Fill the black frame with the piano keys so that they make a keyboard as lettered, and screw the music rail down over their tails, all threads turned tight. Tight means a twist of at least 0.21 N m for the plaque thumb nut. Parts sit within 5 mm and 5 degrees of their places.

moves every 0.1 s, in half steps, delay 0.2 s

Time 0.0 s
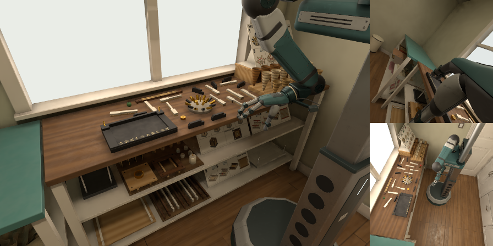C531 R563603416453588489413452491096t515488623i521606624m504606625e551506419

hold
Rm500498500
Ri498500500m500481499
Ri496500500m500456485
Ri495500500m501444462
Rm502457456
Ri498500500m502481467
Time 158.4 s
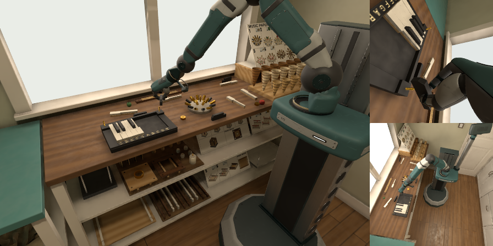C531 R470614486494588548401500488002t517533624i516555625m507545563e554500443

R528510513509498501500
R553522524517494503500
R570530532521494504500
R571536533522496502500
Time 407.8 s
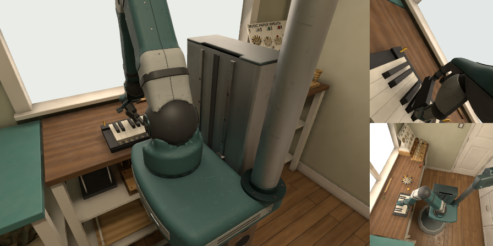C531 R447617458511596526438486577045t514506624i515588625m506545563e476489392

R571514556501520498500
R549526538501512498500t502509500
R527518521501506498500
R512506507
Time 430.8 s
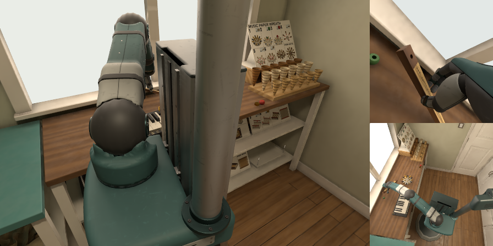C531 R451615527515599502472502596017t514531624i520564625m504563625e462524419

R503450476477540521500
R503466476476542520500
R503476476475542517500
R503482476476542516500t503521493i500484495m500494498
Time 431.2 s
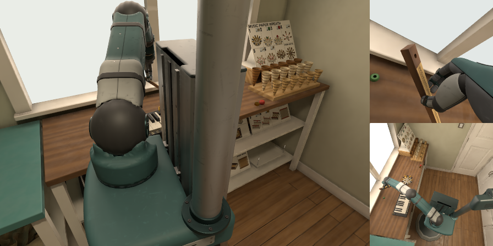C531 R451601521497599483499517599017t514531624i520564625m504563625e463520417

R503488473477544514500
R503494473477544514500
R503498473476544511500t504520494i499485495m500495498
R501500472478546509500t504518494i499486495
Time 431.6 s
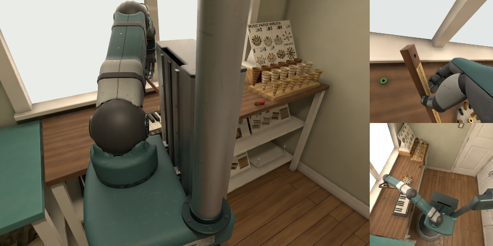C531 R450598515477593471527535590017t514531624i521564625m504563625e464520417

R501500472477546507500
R501500472475544506500t503516495i500487496m500496498
R501500472476546504500i500488496
R499500471477546502500
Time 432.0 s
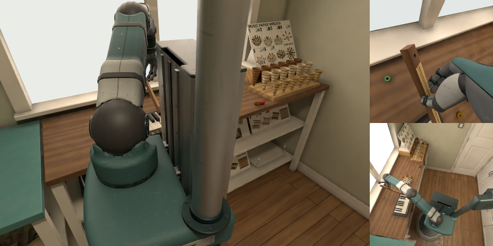C531 R450597509460585466552552568017t514531624i520564625m504562625e464521418

R500500469478546501500
R500502469478546498500
R499502468476544497500i499487496
R498500470475544494500
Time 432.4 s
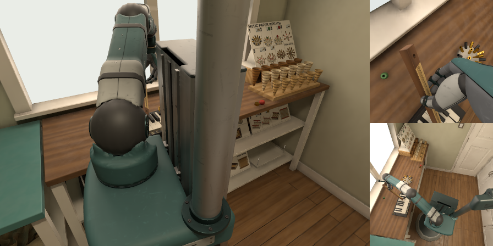C531 R449597503447579470570561536017t514531624i521564625m504563625e464521418

R498500470476546492500
R499500468479546489500
R497498467477544488500
R496498469476542485500
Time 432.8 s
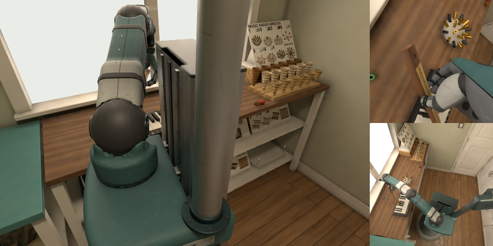C531 R449598496442577476580560499017t514531624i521564625m504563625e463522418

R496500469477542483500
R496498469478542482500
R494498468478540479500
R494498468477540476500
